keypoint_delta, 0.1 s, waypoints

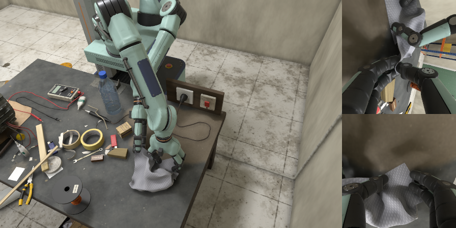R -55 883 511, 1 100 -1, 94 -1 -33, 46, tips 0 -35 176, 15 33 178, -15 34 178. L -173 854 565, -6 57 -82, 5 -82 -57, 0, tips 0 0 175, 15 -6 178, -15 -7 179. Camera 1305, -3 75 66, 100 4 0

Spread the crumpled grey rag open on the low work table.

R500505500510500497492500503t500502500i500493500m500493500 L500499499500502501500502501t500475484i500523488m500525487
